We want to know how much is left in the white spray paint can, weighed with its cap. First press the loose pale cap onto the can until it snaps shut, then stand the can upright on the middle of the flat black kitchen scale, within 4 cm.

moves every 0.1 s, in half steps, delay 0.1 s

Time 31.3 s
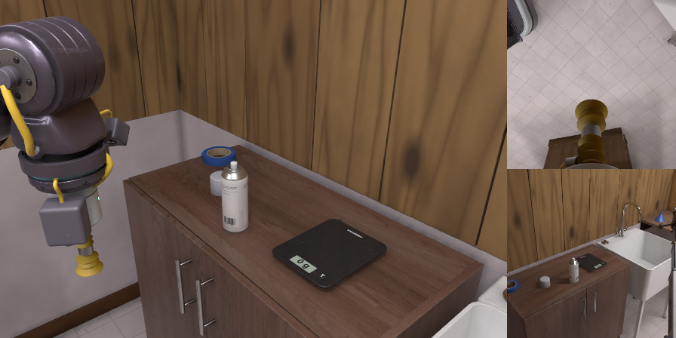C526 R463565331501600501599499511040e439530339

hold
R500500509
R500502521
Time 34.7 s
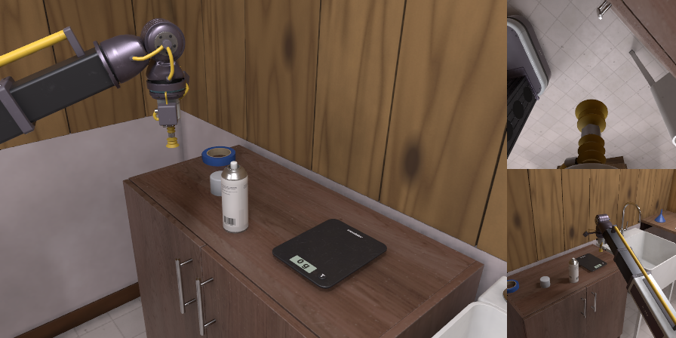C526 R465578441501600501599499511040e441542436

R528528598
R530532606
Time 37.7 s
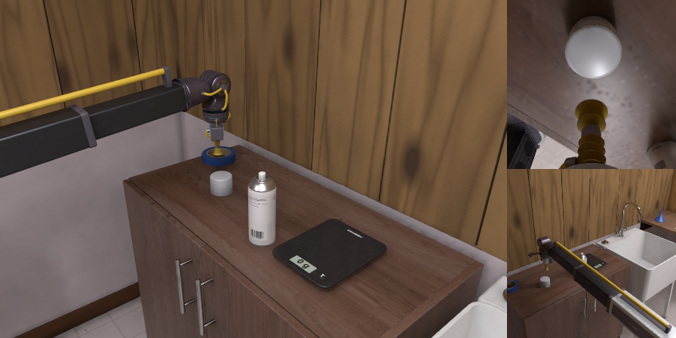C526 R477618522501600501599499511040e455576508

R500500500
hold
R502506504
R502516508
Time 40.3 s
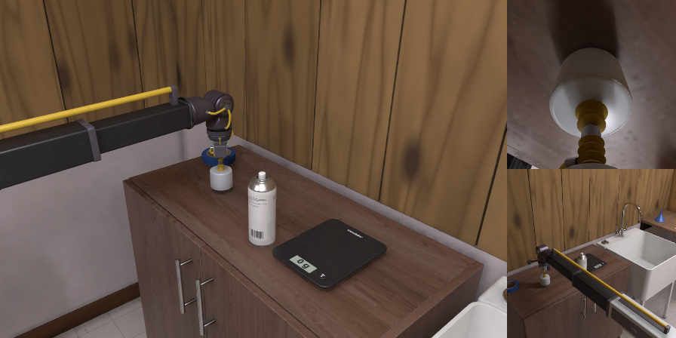C526 R478630526500600501599499511000e457585512

R502476499
hold
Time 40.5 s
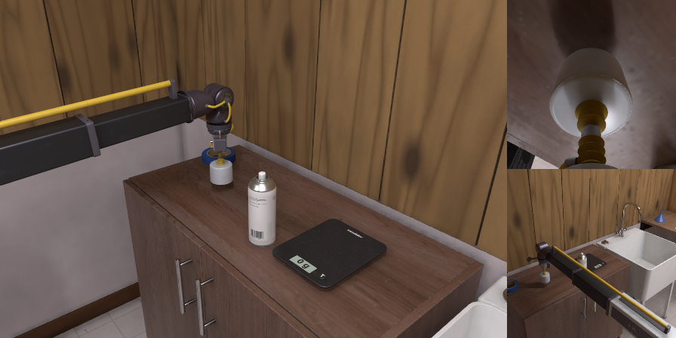C526 R478626526501600501599499511000e457582512

hold
hold
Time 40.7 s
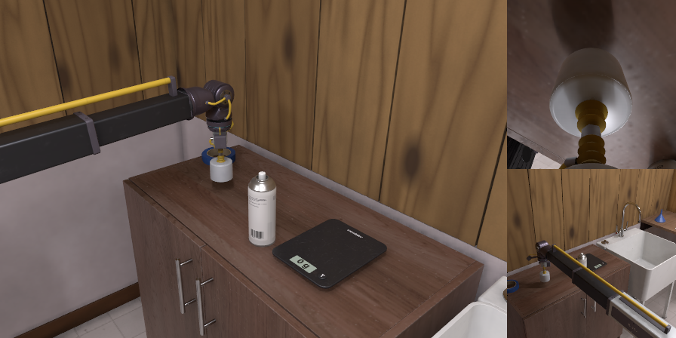C526 R478626526500600501599499511000e457582512

R502488495
R503474489
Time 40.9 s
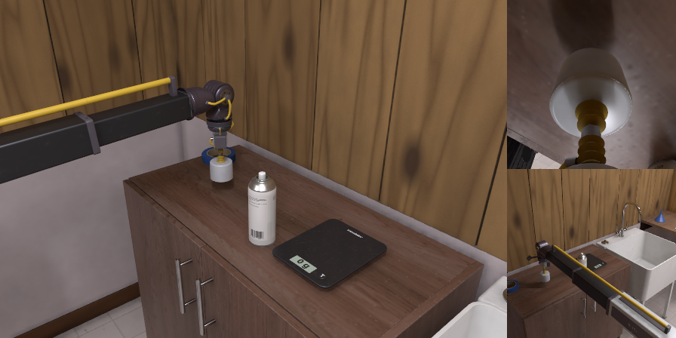C526 R478625526500600501599499511000e457582512

R507454480
R511440474
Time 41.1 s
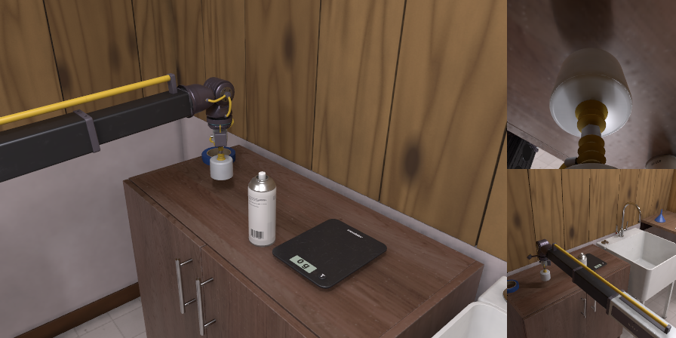C526 R479622524500600501599499511000e457579510

R517422464
R521412455
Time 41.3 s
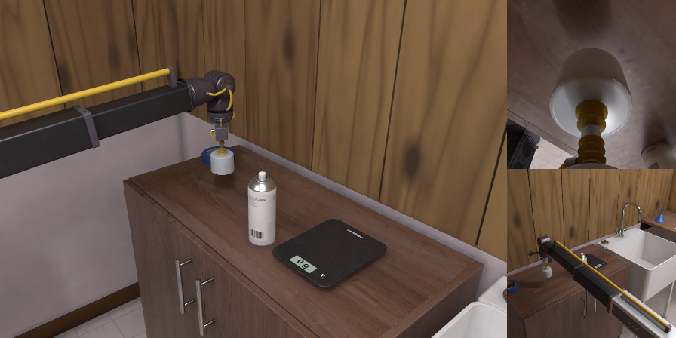C526 R480615521500600501599499511000e459572508

R524408444
R526414436
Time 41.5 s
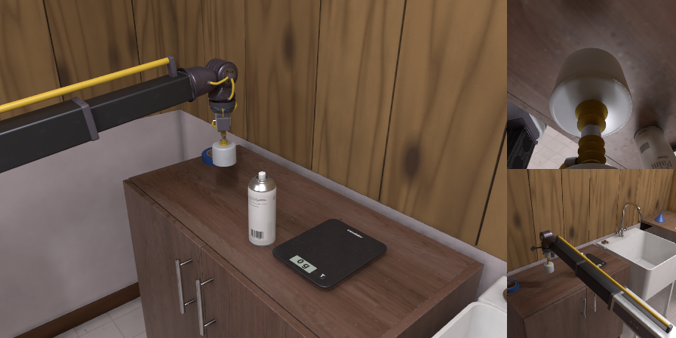C526 R482606516501600501599499511000e461565503

R532422426
R537432421
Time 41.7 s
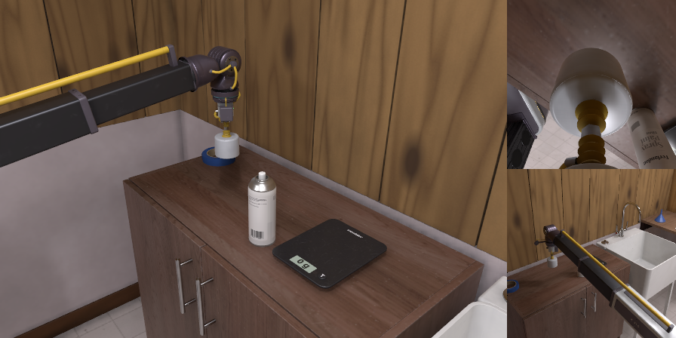C526 R485598510500600501599499511000e463558497

R544442413
R544454410
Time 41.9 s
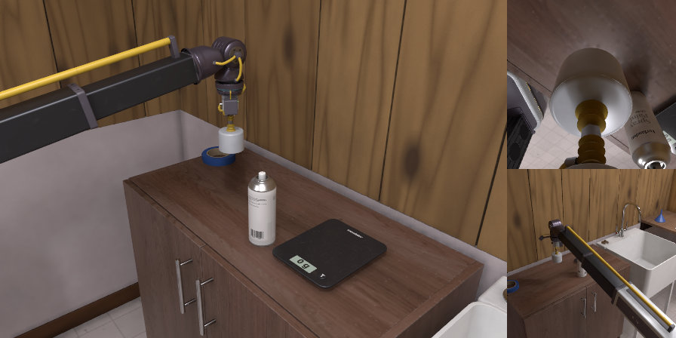C526 R489592501500600501599499511000e467553490

R545464407
R545474403
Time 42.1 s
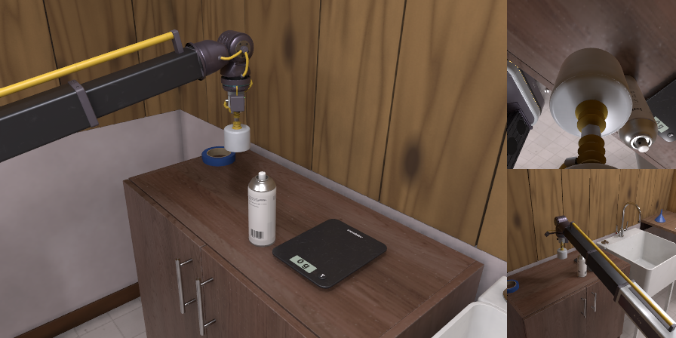C526 R494589493500600501599500512000e470549482

R549486401
R549494398
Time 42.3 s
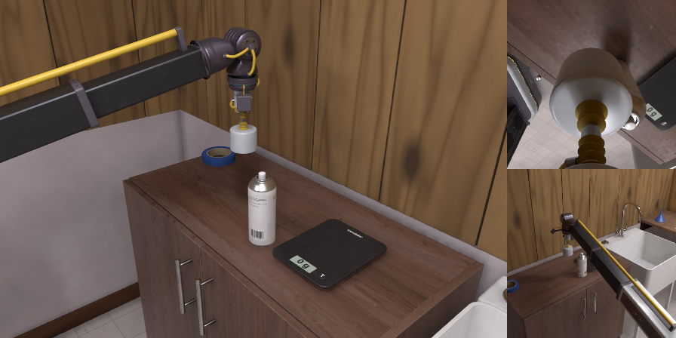C526 R498587483500600501599500511000e474548474

R543500408
R533504423
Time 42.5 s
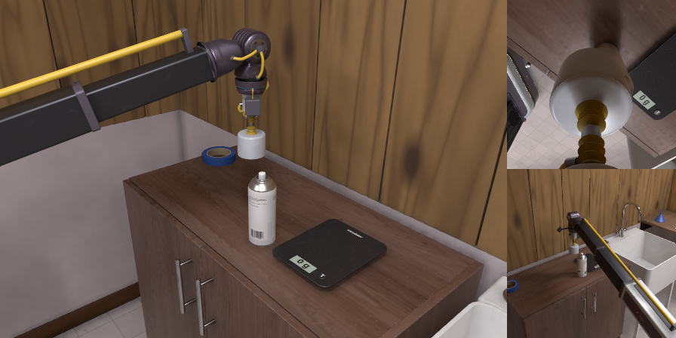C526 R503587474500600501599500511000e478548465

R526504443
R518504458
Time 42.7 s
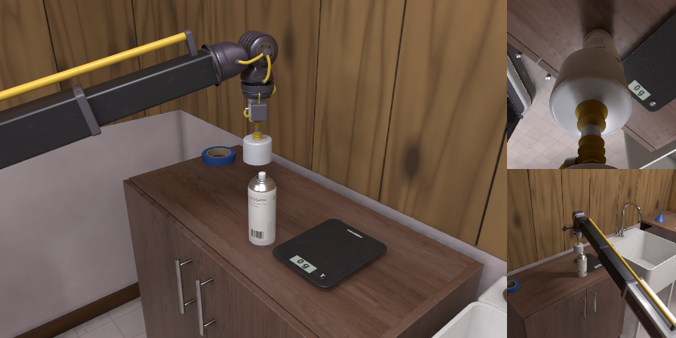C526 R505587468500600501599500511000e481548460

R511502478
hold
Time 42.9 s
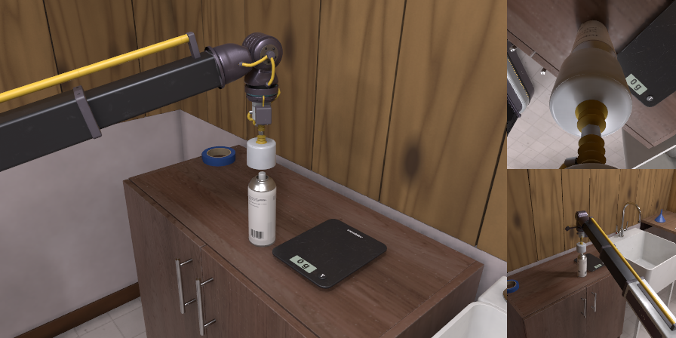C526 R506588465500600501599500512000e482548458

hold
hold
R499508498
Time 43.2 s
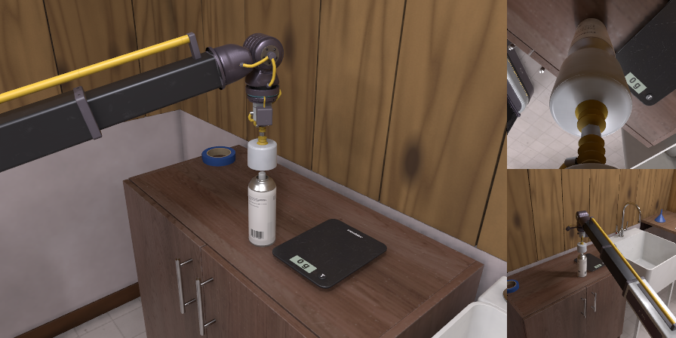C526 R507588465500600501599499512000e482548458

R499516498
R499526498
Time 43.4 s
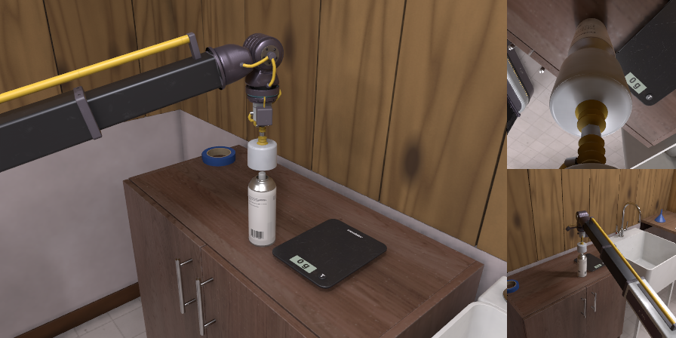C526 R506588465500600501599499511000e482549457

R500530500
R500532500
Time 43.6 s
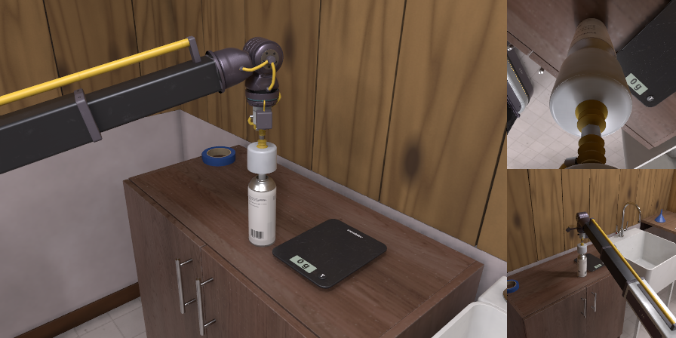C526 R506591465500600501599499511000e482552457

R500532500
R500528500
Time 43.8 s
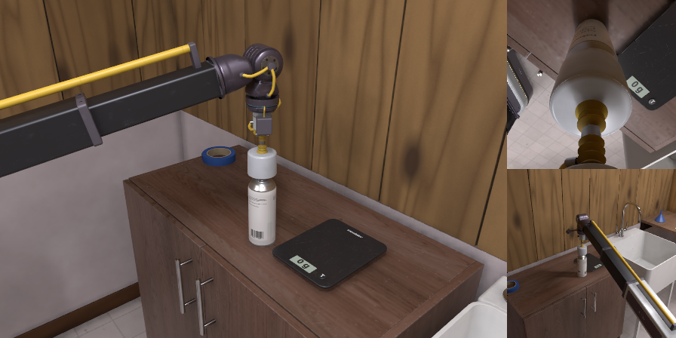C526 R506594465500600501599500511000e482555457

R500526500
R500520500
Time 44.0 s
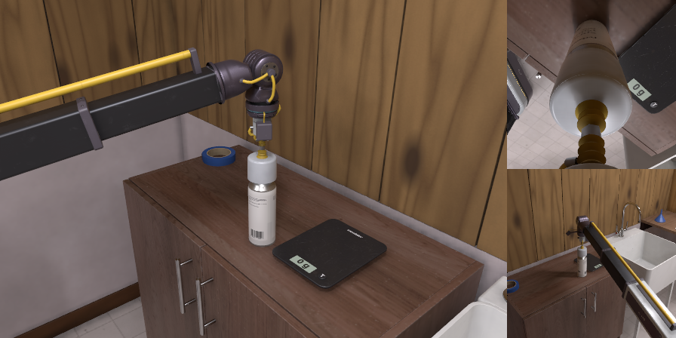C526 R506597465500600501599499511000e482557457

R500514500
hold
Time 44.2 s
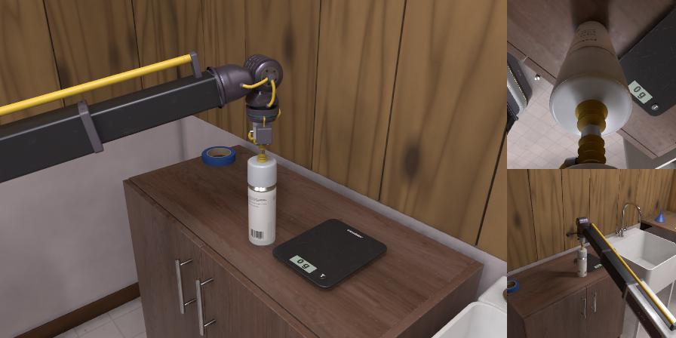C526 R506599465500600501599499511000e482558457

hold
hold
